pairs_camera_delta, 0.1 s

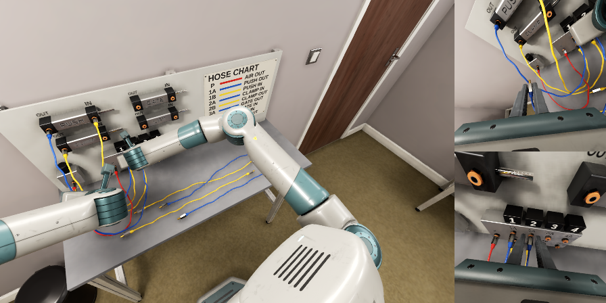R -390 16 907, -40 -1 92, 86 -35 37, 27. L -462 135 645, -75 4 66, 66 10 75, 14. Base. Camera 868, 6 -65 -75

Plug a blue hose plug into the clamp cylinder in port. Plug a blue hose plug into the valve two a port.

R: position x=+19 y=+1 z=-32 rotation rx=-0.1 ry=+0.0 rz=-0.1 | L: position x=+2 y=-6 z=-1 rotation rx=-0.1 ry=+0.0 rz=+0.0 grip=-14 | base forward=+0 left=+0 turn_left=+0.0
